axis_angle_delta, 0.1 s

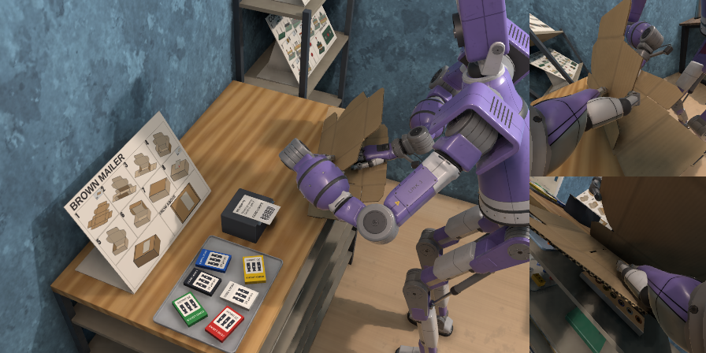R 353 -15 775, 32 11 -94, 89 29 34, 30, tips 55 104 74, 27 144 97, 4 154 102, -18 145 97. L 429 186 873, -20 -2 -98, -6 100 -1, 64, tips 74 -71 85, 25 -146 93, 4 -153 102, -18 -145 97. Base. Camera 67 1389 2067, 30 -66 -68, -91 -41 0

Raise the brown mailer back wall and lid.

right position: -0.3 -0.2 -1.1; rotation: -0.29 0.95 0.06 4.0; gripper: 1.5; thumb: 0.0 0.0 0.0; index: 0.0 -0.1 0.2; middle: 0.1 -1.8 1.7; ring: 0.0 -0.3 0.3
left position: -1.2 -0.4 -1.2; rotation: 0.30 0.95 -0.02 2.0; gripper: 5.8; thumb: -0.2 -0.4 -0.2; index: 0.1 0.4 0.6; middle: 0.0 0.0 -0.1
base: 0.0 0.0 0.0
